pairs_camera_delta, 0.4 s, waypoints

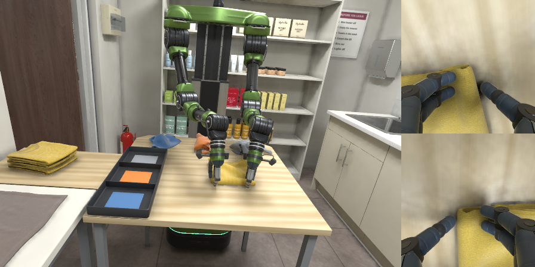R 57 190 996, -8 88 47, -12 -47 87, 34, tips 0 -26 145, 12 25 147, -12 25 146. L 205 198 999, -8 88 47, -31 43 -85, 34, tips 0 26 146, 12 -25 147, -12 -25 147. Base. Camera 534, 8 -94 -34

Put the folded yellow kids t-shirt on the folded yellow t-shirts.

R: position x=+0 y=+1 z=+3 grip=-9 thumb thumb_x=+0 thumb_y=+5 thumb_z=+0 index index_x=+0 index_y=-5 index_z=+0 middle middle_x=+0 middle_y=-4 middle_z=+0 | L: position x=+1 y=+1 z=+4 grip=-9 thumb thumb_x=+0 thumb_y=-5 thumb_z=+0 index index_x=+0 index_y=+5 index_z=+0 middle middle_x=+0 middle_y=+5 middle_z=+0 | base forward=+0 left=+0 turn_left=+0.0
